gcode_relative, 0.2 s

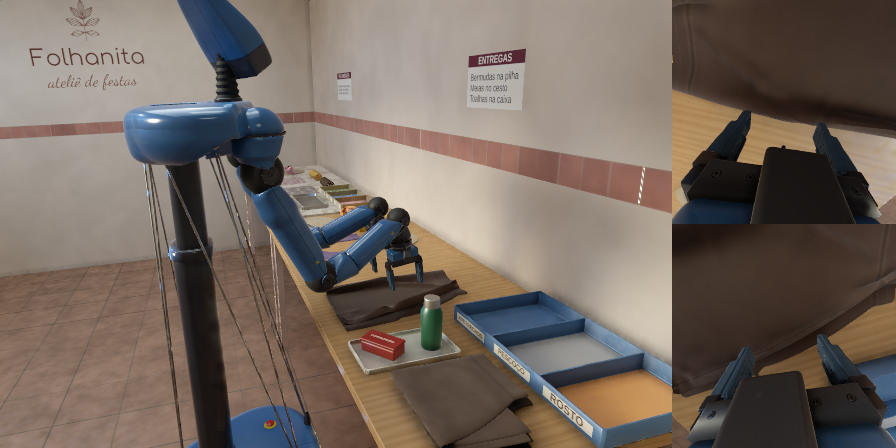R 548 -87 87, 13 1 -99, 99 -3 13, 90. L 554 88 85, 15 0 -99, -99 -2 -15, 90. Base. Camera -85 -1437 720, 27 92 -28, 96 -29 -4

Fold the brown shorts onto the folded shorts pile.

T1 G91 G1 X2.2 Y0.5 Z0.7 A-0.6 B-0.3 C0.7 S90.3
T2 G91 G1 X-0.9 Y-2.1 Z0.1 A0.1 B0.4 C-1.3 S90.0
